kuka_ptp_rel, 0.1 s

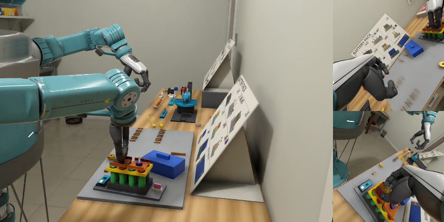R joints 98 34 -93 92 117 -60 -50, 479 -66 110, 0 0 -100, -16 99 0, 20, tips 15 29 125, 24 65 125, 6 63 126. L joints 124 75 -103 133 77 -68 47, 436 266 198, -1 0 -100, -97 25 1, 12, tips 18 -28 107, 18 -66 108, 6 -44 74. Torso joints 279. Camera 700 -760 442, -14 95 -28, 99 15 2

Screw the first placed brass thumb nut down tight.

R: PTP_REL {A1 -0.16, A2 0.08, A3 0.04, A4 -0.32, A5 0.20, A6 0.08, A7 0.00}
R: GRIP(17.5)
R: SET_index({index_x 0.0, index_y -1.3, index_z 0.1})
R: SET_middle({middle_x 0.0, middle_y 3.0, middle_z 0.1})
L: PTP_REL {A1 -0.04, A2 -0.11, A3 -0.02, A4 -0.09, A5 -0.03, A6 0.03, A7 0.03}
